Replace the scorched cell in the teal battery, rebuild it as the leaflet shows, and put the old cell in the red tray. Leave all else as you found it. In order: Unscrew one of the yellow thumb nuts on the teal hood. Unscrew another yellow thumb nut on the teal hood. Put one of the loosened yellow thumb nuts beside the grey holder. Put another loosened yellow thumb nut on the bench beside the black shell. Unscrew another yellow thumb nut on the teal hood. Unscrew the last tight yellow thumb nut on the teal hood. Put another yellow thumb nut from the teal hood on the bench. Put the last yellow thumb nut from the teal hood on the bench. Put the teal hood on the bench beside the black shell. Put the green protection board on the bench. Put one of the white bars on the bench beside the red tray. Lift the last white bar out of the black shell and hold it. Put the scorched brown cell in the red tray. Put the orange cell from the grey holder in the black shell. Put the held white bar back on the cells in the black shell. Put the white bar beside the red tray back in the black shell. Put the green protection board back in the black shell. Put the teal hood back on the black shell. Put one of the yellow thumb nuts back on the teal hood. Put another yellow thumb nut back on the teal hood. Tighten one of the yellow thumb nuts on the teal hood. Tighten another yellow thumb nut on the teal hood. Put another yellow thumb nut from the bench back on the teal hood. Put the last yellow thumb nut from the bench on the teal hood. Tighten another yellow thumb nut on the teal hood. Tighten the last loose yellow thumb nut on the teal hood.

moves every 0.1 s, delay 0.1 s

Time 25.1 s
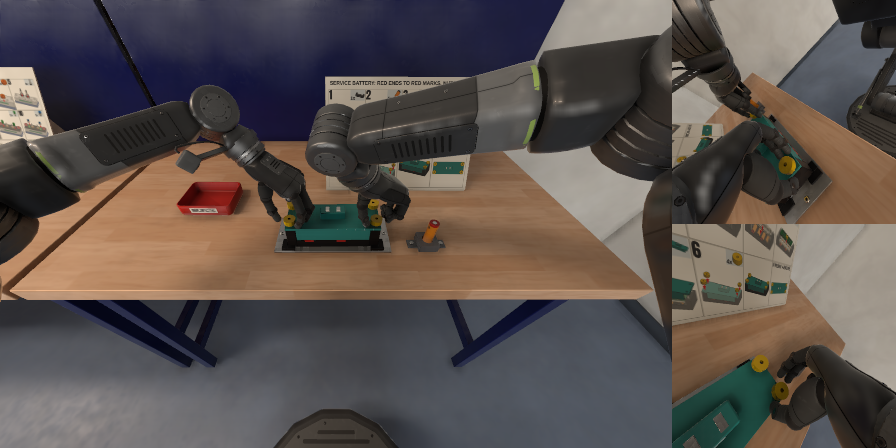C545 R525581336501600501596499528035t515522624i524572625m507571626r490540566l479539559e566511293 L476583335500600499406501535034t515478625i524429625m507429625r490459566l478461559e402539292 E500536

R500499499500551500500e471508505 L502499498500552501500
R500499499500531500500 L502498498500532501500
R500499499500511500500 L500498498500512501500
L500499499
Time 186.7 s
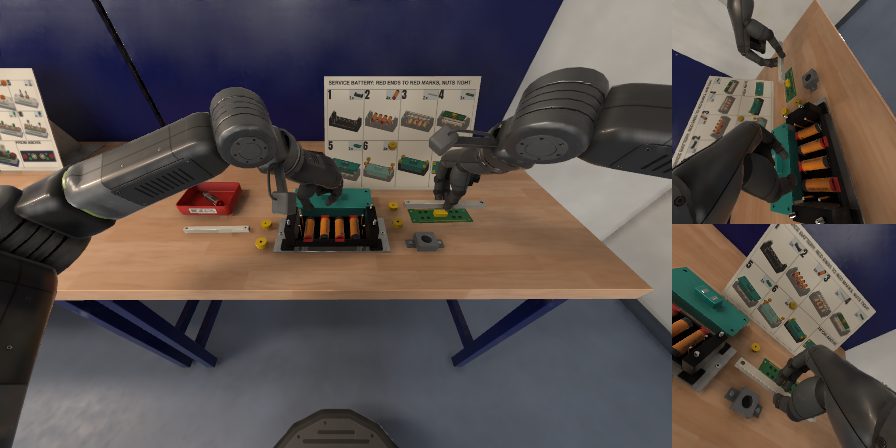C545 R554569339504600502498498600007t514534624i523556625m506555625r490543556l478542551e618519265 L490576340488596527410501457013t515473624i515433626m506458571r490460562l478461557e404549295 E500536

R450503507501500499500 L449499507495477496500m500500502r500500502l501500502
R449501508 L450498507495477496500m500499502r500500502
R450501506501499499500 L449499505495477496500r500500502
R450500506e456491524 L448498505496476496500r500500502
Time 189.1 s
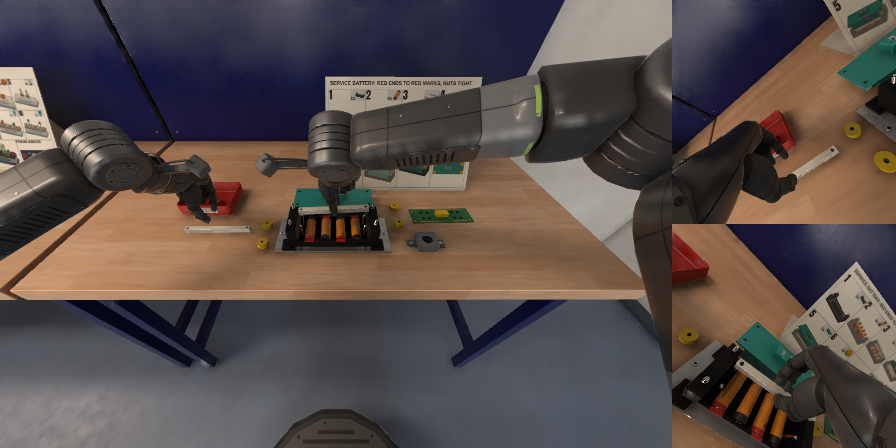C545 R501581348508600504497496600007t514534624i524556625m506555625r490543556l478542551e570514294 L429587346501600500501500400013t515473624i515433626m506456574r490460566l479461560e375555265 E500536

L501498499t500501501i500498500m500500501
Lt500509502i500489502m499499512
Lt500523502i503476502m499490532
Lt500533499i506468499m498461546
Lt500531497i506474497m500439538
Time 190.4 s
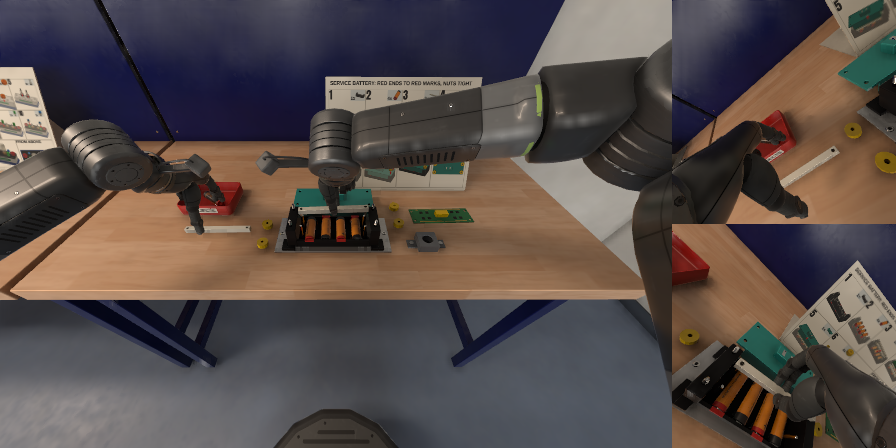C545 R501581348506600502497498600007t514534624i524556625m506555625r490543556l478542551e571514294 L429587347501600500501500400089t515505624i523402626m506401625r490460566l479461560e375555266 E500536

R501504500498501502500 L500499500t500487500i500509499m500512500
R501504499 Lt500487500i500512500m500512500
R501504499 L500498499t500486500i500513500m500512500
R501502500 Lt500488500i500513500m500512500
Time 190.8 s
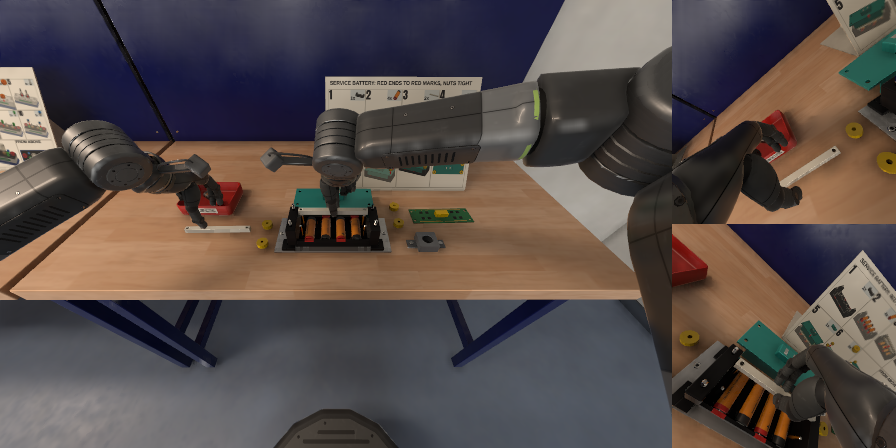C545 R501582348503600499498501600007t514534624i524556625m506555625r490543556l478542551e572516295 L429587347501600500501500400057t515488624i523415625m506416625r490460566l479461560e375555265 E500536

R501501500 L501499499t500490500i500512500m500512500
L501506500t500502500i500501500m500502500
R501499499 L501515500t501491499i500504500m500504499r500500499l500499499
L501519501500499500500t500499500m500503500r500501500l500499500
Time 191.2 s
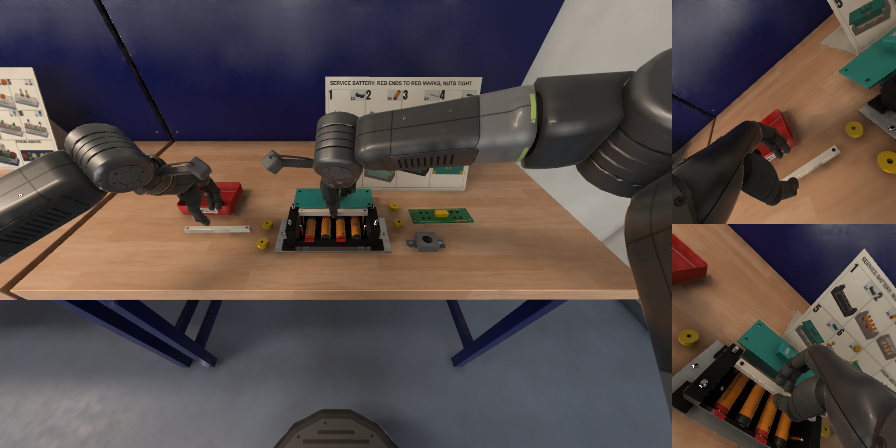C545 R501583349503600499498501600007t514534624i524556625m506555625r490543556l478542551e572517296 L429589347501600500501500400039t515480624i523426625m506426625r490460566l479461560e375555265 E500536

L501519501t500497500i500504500r500501500e500503500
L501515500500499500500t500500501i500504500m500504500r500500501
L500509499t501489498i500505499m500504499r500499499l500500499
L501506499t500501500i501500500m501500500r500499500l500501500
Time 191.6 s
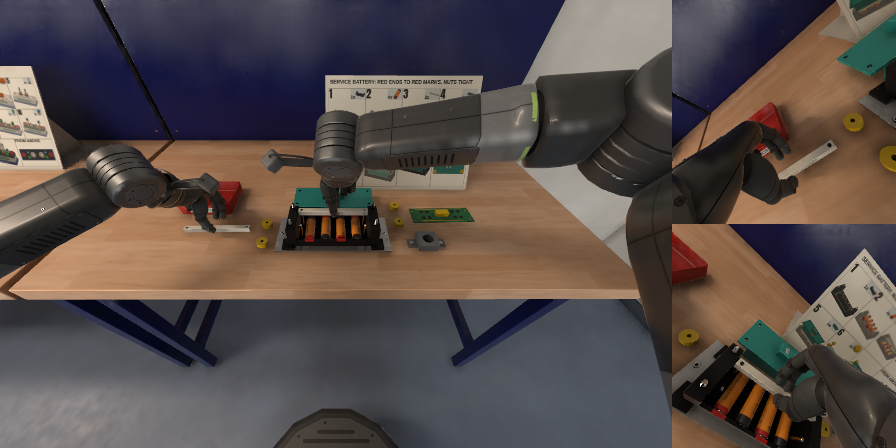C545 R501583348503600499498501600007t514534624i524556625m506555625r490543556l478542551e572517295 L429596347502600500502500400030t515476624i523430625m506431625r490460566l479460560e375557265 E500536

L501506499t500501500i500500501m500500501
L500504499i500500501m500499501
Li500501500
hold
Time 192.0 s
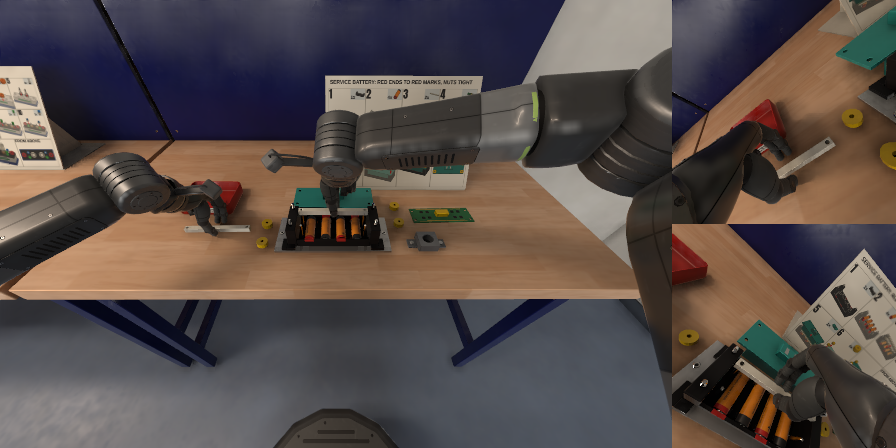C545 R501583348503600499498501600007t514534624i524556625m506555625r490543556l478542551e572517295 L428599347502600500502500400029t515475624i524431626m506431626r490459566l478461560e375558264 E500536

hold
R501500499 L501499499t500496500i500504500m500505500
R501502498 Lt500495500m500506500
R501503498500499500500 Li500505500
R501504499 Lt500496500i500505500m500506500
Lt500496500i500505500m500506500
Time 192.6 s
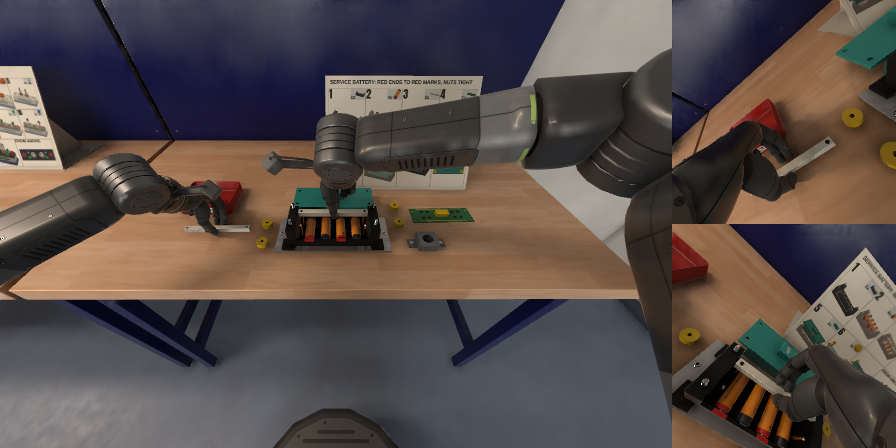C545 R500584348503600499498501600007t514534624i524556625m506555625r490543556l478542551e572517295 L429599347502600500502500400020t515471624i524436625m506437626r490459566l478461560e375558264 E500536

L500499499i500505500m500506500
Lt500496500i500505500m500506500
L501498499t500496500i500505500m500506499
L501494499t499500500i500505500m500501499
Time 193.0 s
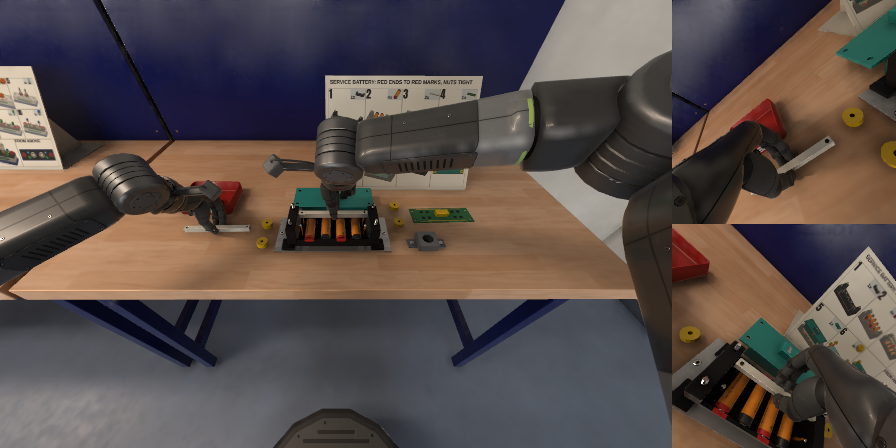C545 R501585348503600499498501600007t514534624i524556625m506555625r490543556l478542551e572518296 L428599347502600500502500400011t515468625i524441625m506443626r490459566l478461560e375558264 E500536

L501489499t500498500i500502500m500502499
Rt502519494m499490495 L500480499t500490497i499503499m500505498r500500499l501500499
L500475499t502482494i498505497m499509496r500500497l501500497
L501481499t502478492i498508496m499511495
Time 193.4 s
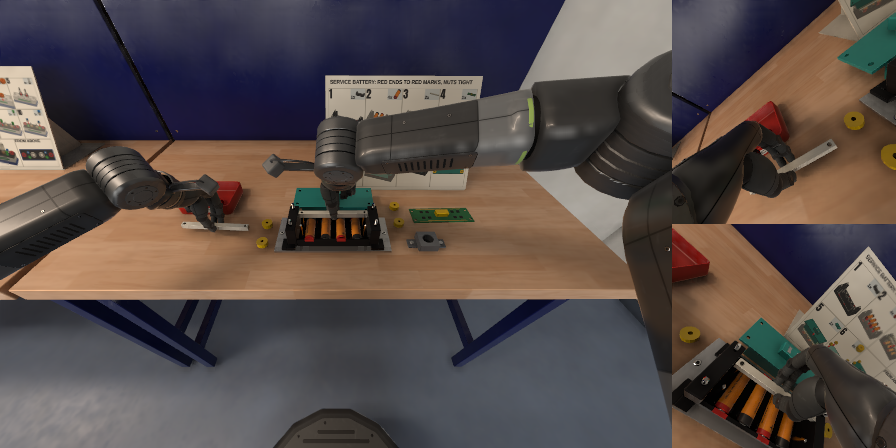C545 R501585348504600499498501600007t514534624i524556625m506555625r490543556l478542551e572518296 L428595347501600500502500400009t515468625i524444626m507444626r490459566l478461560e375557264 E500536

Lt502480493i498509496r500500497
Lr500500497l501499497
hold
Lr500500497
R501500499501500501500 L501498499r500500497l500500498
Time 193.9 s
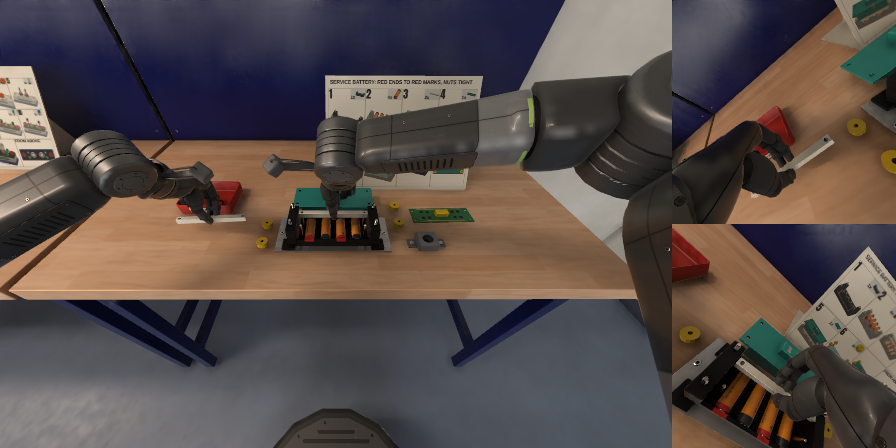C545 R501585348504600499498501600007t515534625i524556625m506555625r490543556l478542551e572518296 L428591347502600500502500400007t516466624i524444625m507444626r490460561l479460555e375555265 E500536

R501501499
R501503499e500500500 Lt501481493r500499497l500500498
R501506499500499500500e498501501
R500508499e497503502
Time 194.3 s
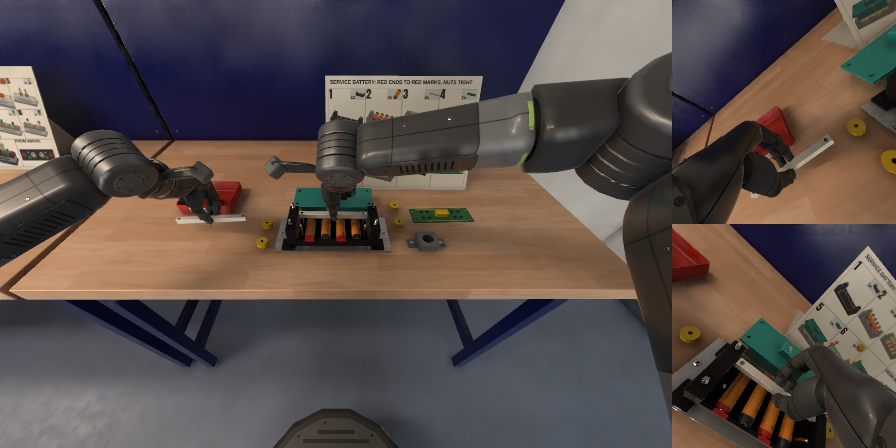C545 R501586348503600500498500600007t515534625i524556625m506555625r490543556l478542551e572518296 L428591347502600500502500400007t516466624i524444625m507444626r490460558l479460553e375555265 E500536

R500508499 Lr500499499l500499499
R501504499
hold
Lr499499499l500499499
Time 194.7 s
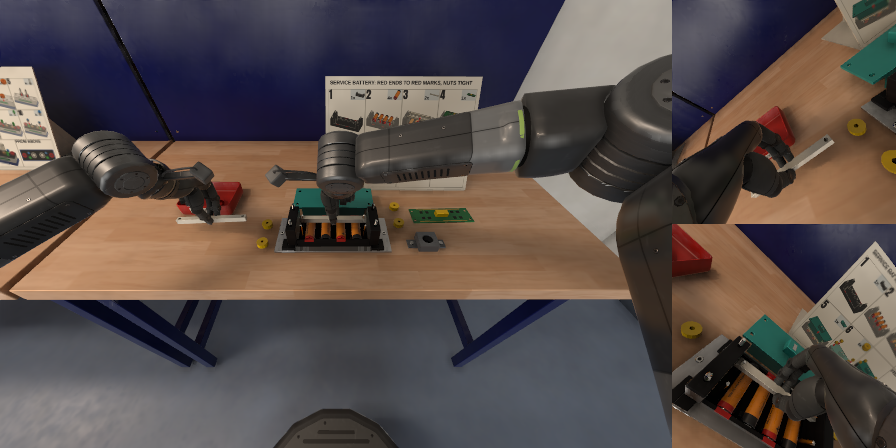C545 R500589348503600500497500600007t515534625i524556625m506555625r490543556l478542551e572519296 L428591347502600500502500400007t516466624i524444625m507444626r490458557l479459552e375555265 E500536

hold
R501500499t500514496i499495498m500492496
Rt500505499i499498499m500497499
Rt500499500i500501500m500501500
R501501499t500499500i500502500 L502499499
Rt500498500i500502500m500502500
Rt500498500i500503500m500502500
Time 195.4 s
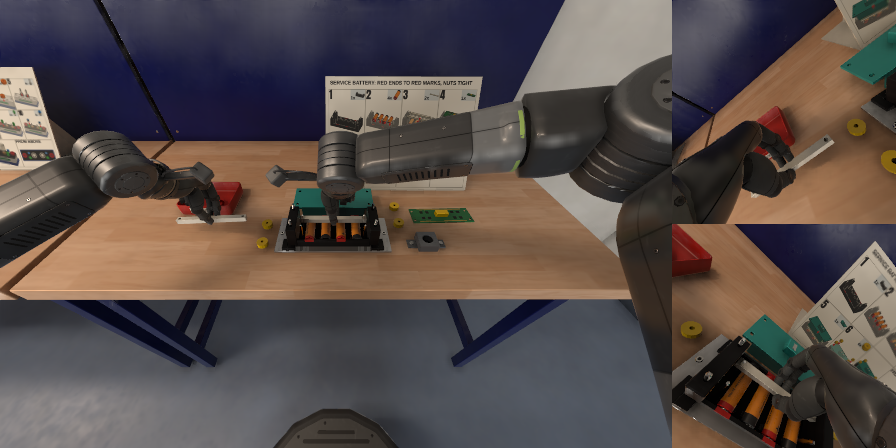C545 R500589348503600500497500600010t515532625i524558625m506557625r490543556l478542551e572519297 L428591347502600500502500400007t516466624i524444625m507444626r490458556l478458551e375556265 E500536

R501498499t500495499i500506500m500507500r500499501l500499501
R501493499t500496499i500507500r500497503l500500503 L500497498
R501487499t500498499i500506500r500498506l500499504 L500495498
R501480499i500502500m500502500l501498506 L501483498
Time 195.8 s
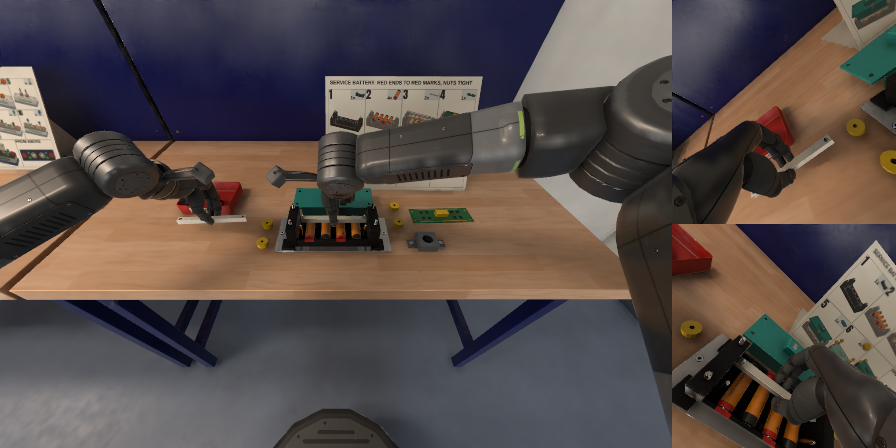C545 R500589348503600500497500600019t514528624i523563625m506562625r490541557l478541552e572519296 L428591347502600500502500400007t516466624i524444625m507444626r490458556l478458551e375556265 E500536

R503475498t501501500r500500503 L503470498
R512471500500501501500m500501500r500500502l500500502 L513463497501501501500
R524470502r500500502l500500502e519488489 L526466496
R537478506r500500502e529492487 L540478496500501500500
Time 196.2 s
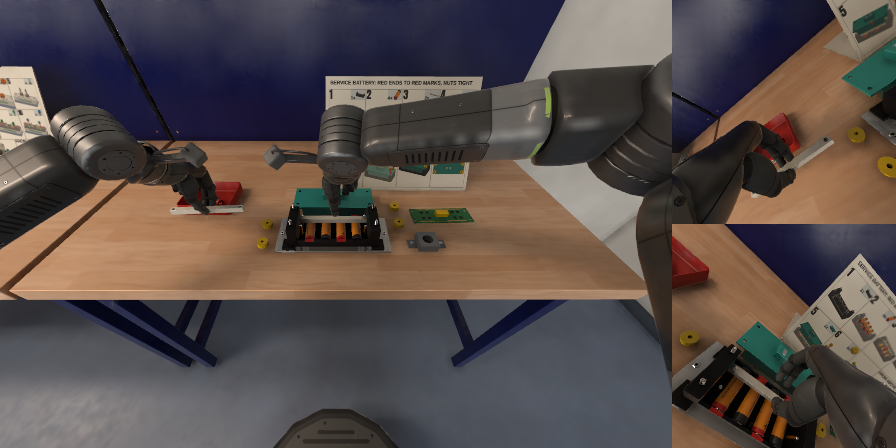C545 R502579348502600500497500600021t515528624i523565625m506564625r490540562l478539557e575515294 L430581347501600500502500400007t516466624i524444625m507444626r490458556l478458551e376553267 E500536

R546490508r500500502e534500488 L548491496500501500500e520493527
R550498508500501500500r500500502e538506488 L552499496e523495528
R550500508r500500502l501500501e537508487 L551500495501501500500e526496528
R549498509501501501500e535508485 L551500494e527497527
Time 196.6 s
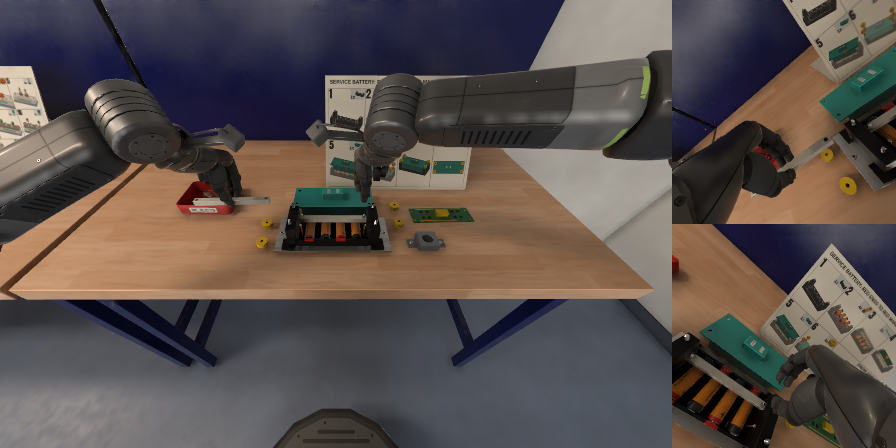C545 R520574351502600500498500600021t515529624i523565625m506565625r490540565l478539559e589514288 L449576345501600501500501400007t516466624i524444625m507444626r490458556l478458551e384549278 E500536

R549497509e533509484 L550501493500501500500
R549497509e530509484 L551500494500502500500
R549499509e528512485 L552499494
R548500507500501500500e526511484 L552498494
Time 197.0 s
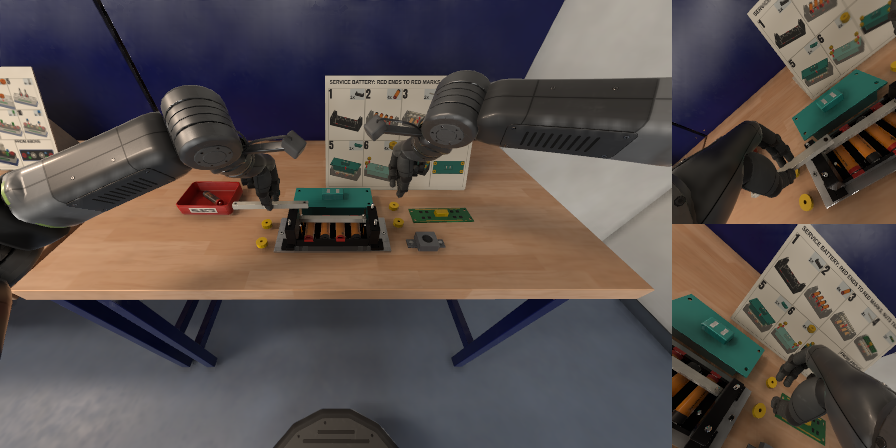C545 R540573356501600501499499600021t515529624i523565625m506565625r490540566l479539560e603518281 L470576343501600501499501400007t516466624i524444625m507444626r490458556l478458551e397548290 E500536

R547500505e524510483 L549499493501501500500
R547502506e522511484 L547500493
R543508506501501500500e519514487 L543502493501501499500
R533522505e514517493 L531507495
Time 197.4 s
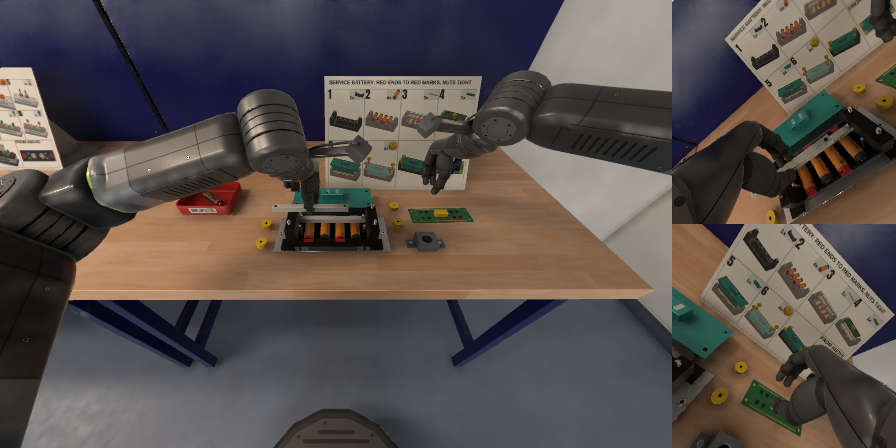C545 R561574359501600501500499600021t515529624i523565625m506565625r490540566l479539560e613523274 L491576340501600502497502400007t516466624i524444625m507444626r490458556l478458551e414546299 E500536

R523532505500501500500e510518497 L517511496500501500500
R511531503e504512501 L505512498
R502524501 L499512499
R499511500 L498507499
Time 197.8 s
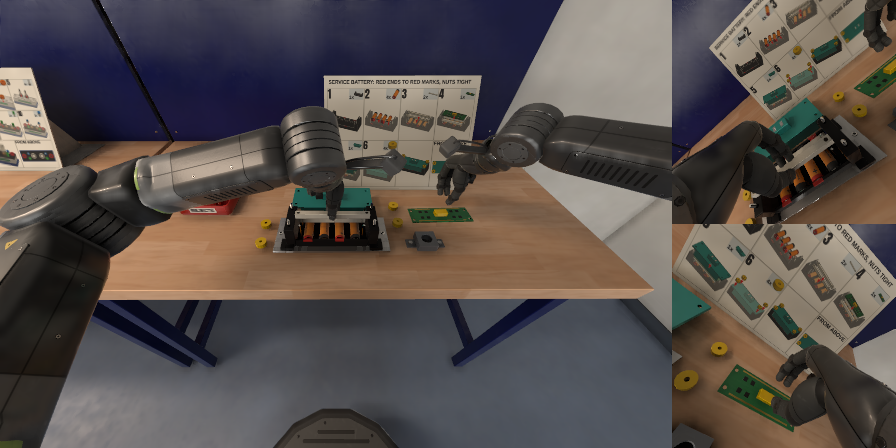C545 R571586361500600501501499600021t515529624i523565625m506565625r490540566l479539560e617529272 L500581339501600502496502400007t516466624i524444625m507444626r490458556l478458551e421547302 E500536

R499503499
hold
hold
hold
hold
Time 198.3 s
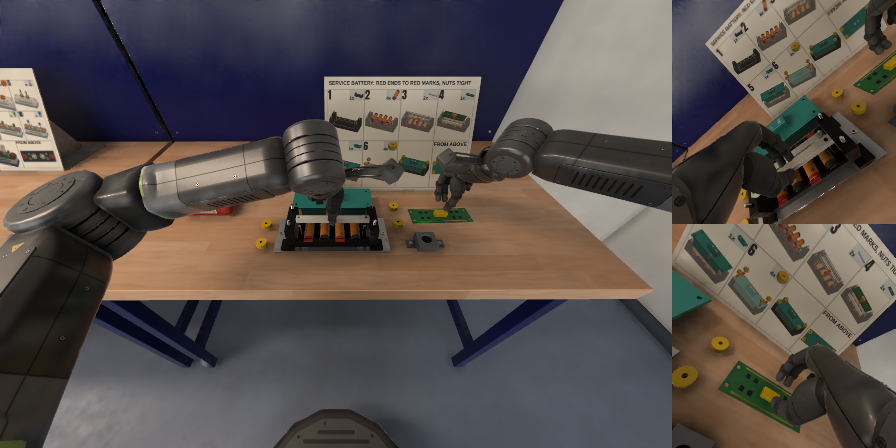C545 R571589361500600501501499600021t515529624i523565625m506565625r490540566l479539560e618530273 L500583339501600502496502400007t516466624i524444625m507444626r490458556l478458551e421549302 E500536

R498498499 L498499499
R497498499 L497499499
R497498499
hold
hold
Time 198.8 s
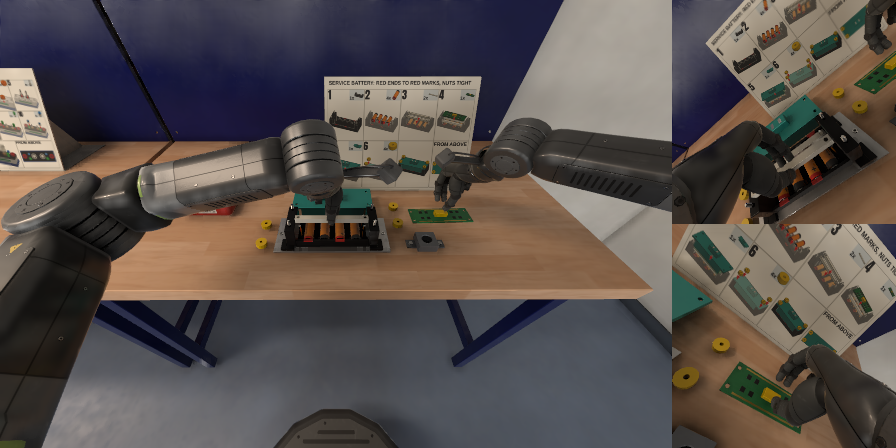C545 R571589361500600501501499600021t515529624i523565625m506565625r490540566l479539560e617530273 L500583339501600502496502400007t516466624i524444625m507444626r490458556l478458551e420549301 E500536

R501505498500499501500t500497500i500502500m500503500
R502512497500498501500t500496500i500504500m500505500 L500499498501500499500
R502513497500498500500 L500501498
R500508498 L499503498
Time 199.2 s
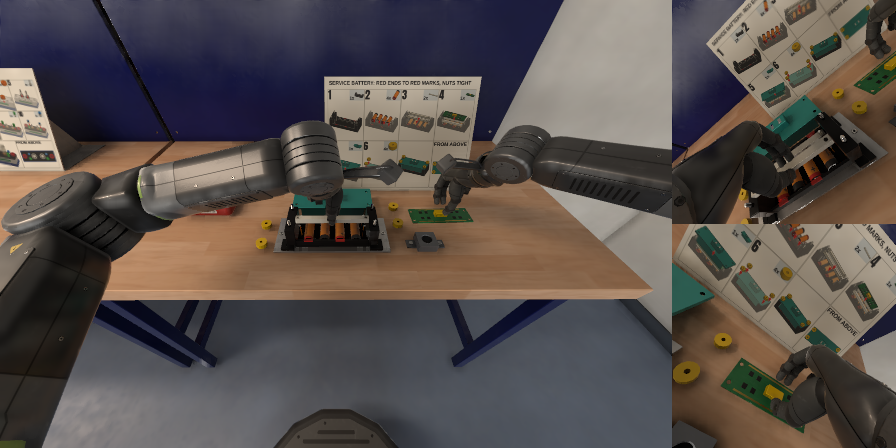C545 R572593361499600501499499600027t515526624i523568625m506568625r490540566l479539560e618532272 L500583339502600503496503400007t516466624i524444625m507444626r490458556l478458551e420549301 E500536

R499506499 L498504499
R498506499 L499504499
hold
R499500499
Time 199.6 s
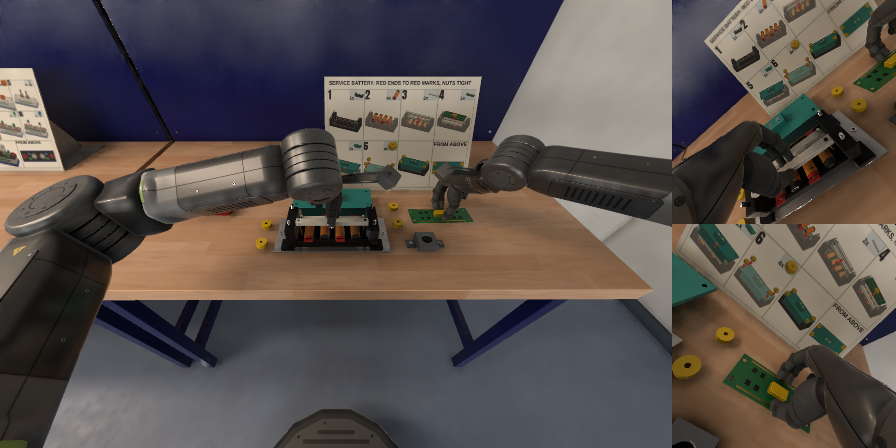C545 R572596361500600501499499600030t515525624i523569625m506570625r490540566l479539560e619533273 L500585339502600503496503400007t516466624i524444625m507444626r490458556l478458551e420550301 E500536

hold
L499499499
Rt500502500i500498500m500498500
R499499498t500504500i500496500m500496500 L498500499501500500500t500480493m499511495r500499500
R499500498m500496500 L498501498
Rt500504500i500496500m500495500 L498503498
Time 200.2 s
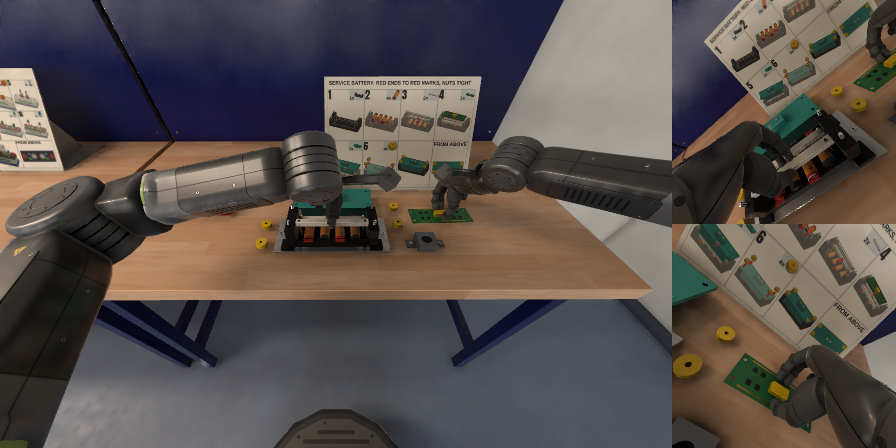C545 R572596361500600501499499600025t515527624i523567625m506567625r490540566l479539560e619533273 L500586339502600504496504400007t515466624i524444625m507444626r490457556l478458551e420550301 E500536

R500499499t500503500i500496500m500495500 L499505498
R500498500t500503500i500496500 L499504498
Rt500503500i500496500m500495500
Rt500503500i500496500m500495500
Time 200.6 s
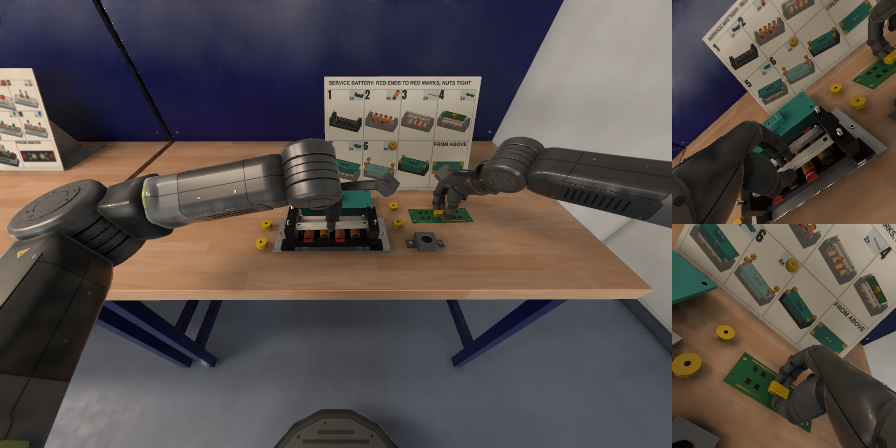C545 R572596361500600501499499600016t515531624i523562625m506562625r490540566l479539560e619534273 L500587339502600504496504400007t515466624i524444625m507444626r490457556l478458551e419551301 E500536

R499498499t500503500i500496500m500495500
R499494499t500499500i500495500m500501500
R499487498t500507498i500498499m500497498r500500499l500500499 Lt501480493m499512494
R499478498t501515496i499495498m500494497r500500497l500500497 L499499499
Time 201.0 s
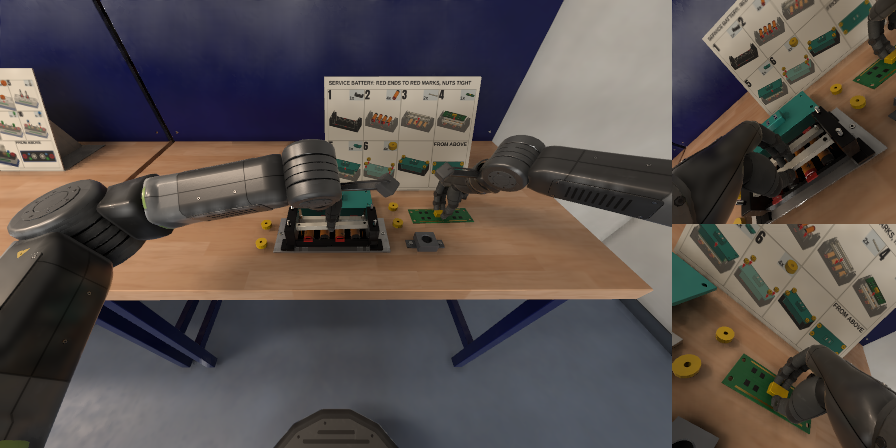C545 R572595361500600501499499600014t515530625i524559626m506560626r490540566l479539560e619533273 L499587338502600504496504400007t515466624i524444625m507444626r490457556l478458551e419552301 E500536

R500473497t502522493i498494497m500490496
R500480497t502519493i498492497r500500497
Rt502519493i498490496m499489495r500500497l501500498
Rl501501498
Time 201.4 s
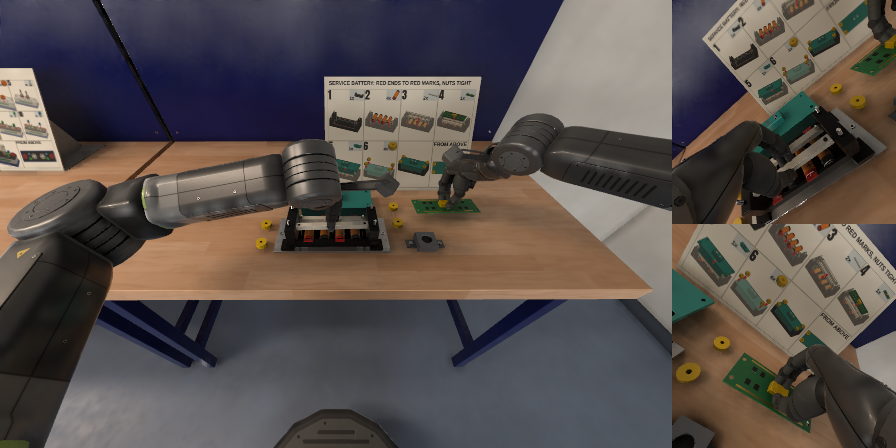C545 R572587360500600501498499600011t515534624i523560625m507560625r490540563l479539557e619531271 L499587339502600504496504400007t515466624i524444625m507444626r490457556l478458551e419552301 E500536

R499499500r500500497l501501498
Rr500500497l500500498e498497501
L499496499
Rm499490496r500501497l500500498 L499494499
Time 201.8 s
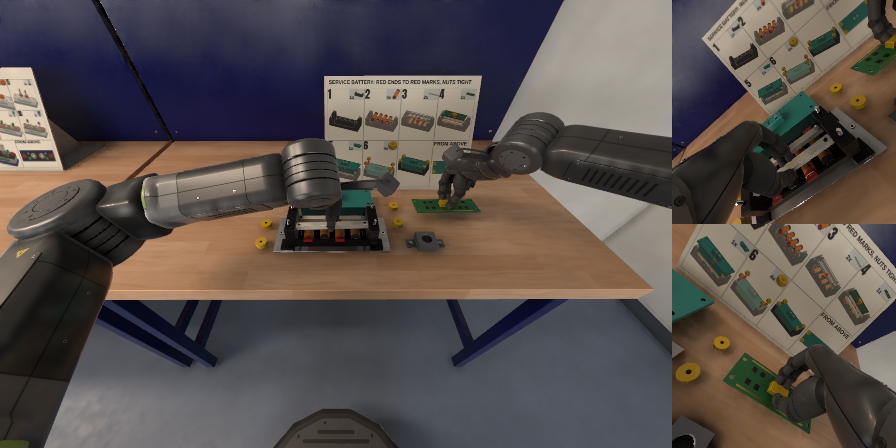C545 R572587360500600501499499600011t515533624i523559625m506559625r490540559l479540554e619530271 L499587338502600504496504400007t515466624i524444625m507444626r490457556l478458551e419551301 E500536

L499493499
L499495499
Rr499501499l500501498 L499496500
hold
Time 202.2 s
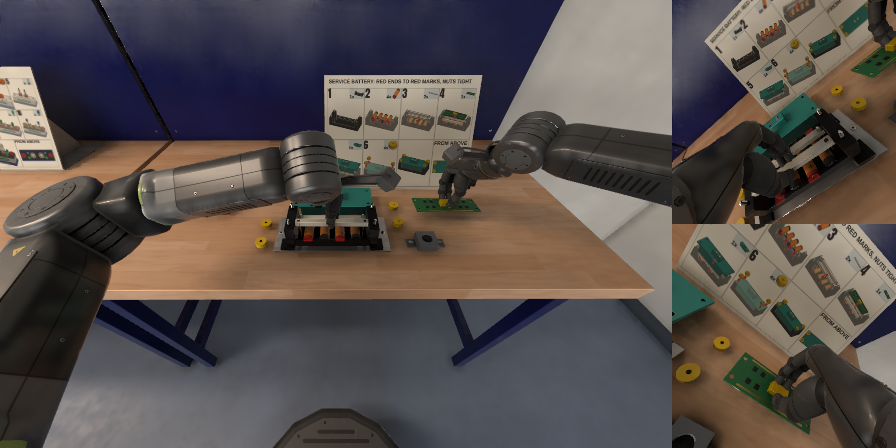C545 R572587360500600501499499600011t515533624i523559625m506559625r491541557l479540552e619530271 L499585338502600504496504400007t515466624i524444625m507444626r490457556l478458551e419550301 E500536

hold
Rr500502499l500501499
hold
L500499499501499501500t502480493m498513493
L500500500501497502500
L500503500
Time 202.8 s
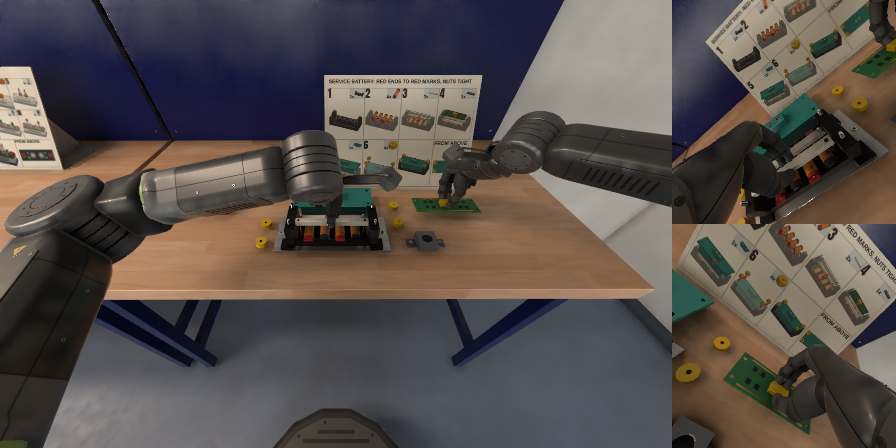C545 R572587360500600501499499600011t515533624i523559625m506559625r490543556l478542550e619530271 L500585339501600504497504400007t515466624i524444625m507445626r490457556l478458551e420550301 E500536

L499505499500499501500
L498504499
hold
hold
L498499499
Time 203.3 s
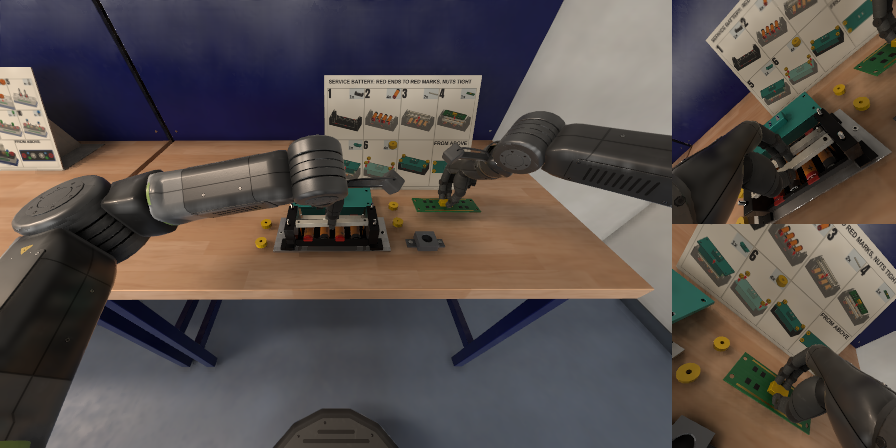C545 R572587360500600501499499600011t515533624i523559625m506559625r490543556l478542550e619530271 L500586339500600505499505400007t516466624i524444625m506445626r490457556l478458551e421550302 E500536

L498497499
L498495499
L499494499
hold
